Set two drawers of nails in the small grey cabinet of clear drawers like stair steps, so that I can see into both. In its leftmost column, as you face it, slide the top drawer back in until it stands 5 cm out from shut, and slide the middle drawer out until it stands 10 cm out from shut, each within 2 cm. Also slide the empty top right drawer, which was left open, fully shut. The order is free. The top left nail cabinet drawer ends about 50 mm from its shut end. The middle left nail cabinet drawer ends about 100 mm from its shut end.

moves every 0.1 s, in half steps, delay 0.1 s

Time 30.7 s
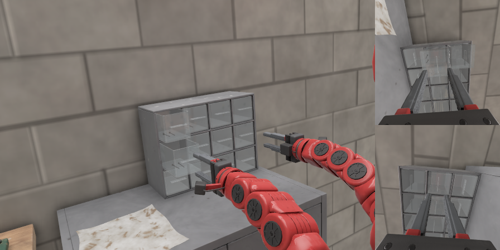C512 R559572489454500589500600499027e597587381 L499572447455501589499400501045e545593342

L517498464
L514496470
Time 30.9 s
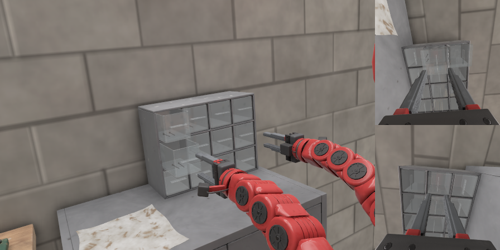C512 R559572489454500589500600499027e597587381 L501572444455501589499400501048e546593339

L509496477
hold
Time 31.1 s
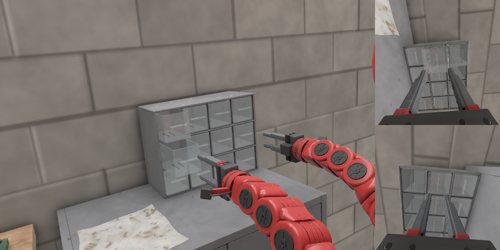C512 R559572489454500589500600499027e597587381 L502572440455501589499400500048e547594337

hold
hold
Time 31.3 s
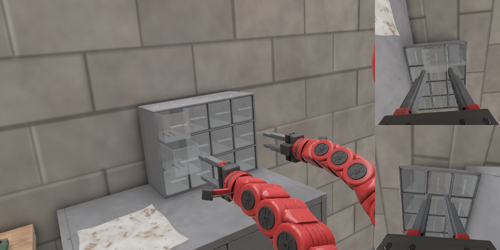C512 R559572489454501589500600499027e597587381 L503572439455500589499400500048e548594336

hold
hold
hold
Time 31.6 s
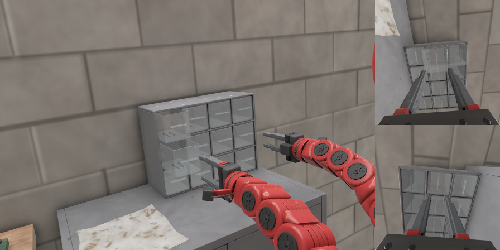C512 R559572489454501589500600499027e597587381 L503572439455500589499400500048e548594335

hold
L502500500
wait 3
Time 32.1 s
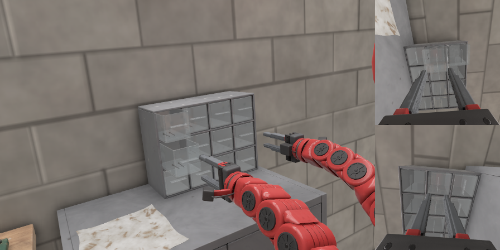C512 R559572489454501589500600499027e597587381 L503572439455500589499400500048e548594335

L500498498
hold
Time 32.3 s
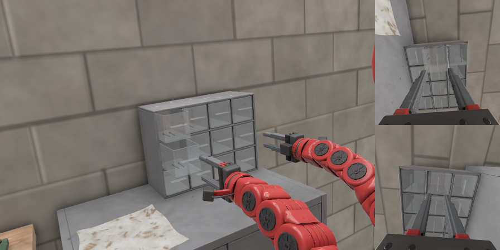C512 R559572489454501589500600499027e597587381 L503573439455500589499400500048e548594335

hold
hold
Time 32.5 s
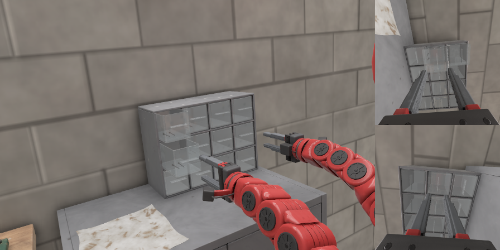C512 R559572489454501589500600499027e597587381 L503573439455500589499400500048e548594335

hold
hold
